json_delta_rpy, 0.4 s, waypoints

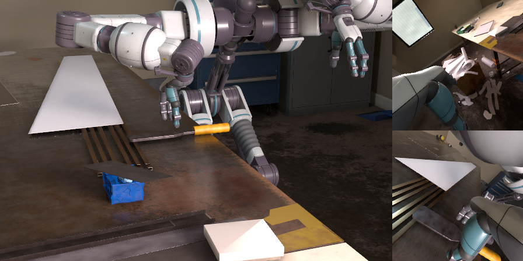R 469 -396 854, 4 0 -100, -100 0 -4, 80, tips 21 8 153, 30 108 154, 6 108 155. L 650 140 1023, 0 0 -100, -100 0 0, 119, tips 21 14 152, 30 -130 154, 6 -130 154. Camera 2445 -1016 1469, -90 32 -30, 34 94 0

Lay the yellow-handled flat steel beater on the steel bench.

{"right": {"position": {"x": -17.4, "y": 2.4, "z": -19.5}, "rotation": {"roll": 0.2, "pitch": 2.1, "yaw": 0.0}, "thumb": {"thumb_x": 0.1, "thumb_y": 0.6, "thumb_z": 0.0}, "index": {"index_x": 0.0, "index_y": 0.2, "index_z": 0.0}, "middle": {"middle_x": 0.0, "middle_y": 0.2, "middle_z": 0.0}}, "left": {"position": {"x": -0.2, "y": 0.3, "z": -0.3}}}
